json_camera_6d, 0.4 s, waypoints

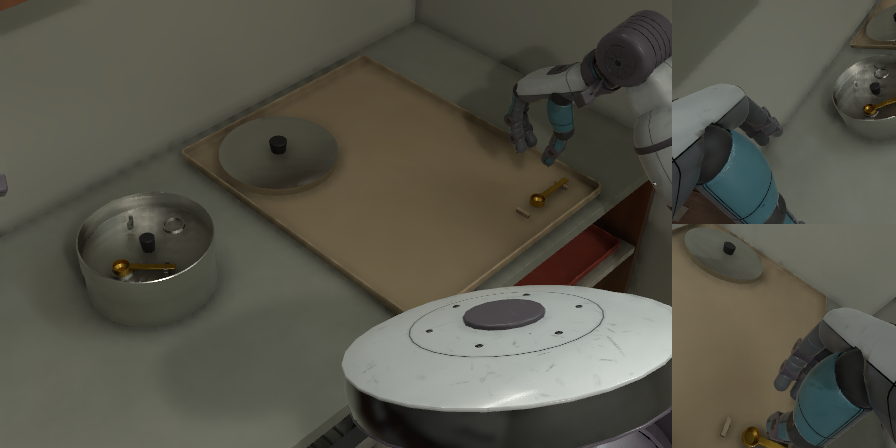R 308 -118 1546, -1 75 66, -65 -51 56, 26, tips 21 35 153, 30 81 155, 6 81 154. L -422 42 1135, 0 75 66, 25 64 -73, 119, tips 21 14 152, 30 -130 154, 6 -130 154. Base. Camera 1047, 0 -75 -66
{"right": {"position": [0.308, -0.118, 1.546], "rotation": [-0.759, 0.428, -0.491, -0.651, -0.507, 0.564], "gripper": 0.026, "thumb": [0.021, 0.035, 0.153], "index": [0.030, 0.081, 0.155], "middle": [0.006, 0.081, 0.154]}, "left": {"position": [-0.422, 0.042, 1.135], "rotation": [0.968, -0.161, 0.190, 0.249, 0.640, -0.727], "gripper": 0.119, "thumb": [0.021, 0.014, 0.152], "index": [0.030, -0.130, 0.154], "middle": [0.006, -0.130, 0.154]}, "base": [0.000, 0.000, 0.000]}

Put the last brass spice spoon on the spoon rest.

{"right": {"position": [0.347, -0.102, 1.579], "rotation": [-0.732, 0.452, -0.510, -0.682, -0.485, 0.548], "gripper": 0.026, "thumb": [0.022, 0.035, 0.153], "index": [0.030, 0.081, 0.155], "middle": [0.006, 0.081, 0.154]}, "left": {"position": [-0.422, 0.042, 1.135], "rotation": [0.968, -0.161, 0.190, 0.249, 0.639, -0.727], "gripper": 0.119, "thumb": [0.021, 0.014, 0.152], "index": [0.030, -0.130, 0.154], "middle": [0.006, -0.130, 0.154]}, "base": [0.000, 0.000, 0.000]}
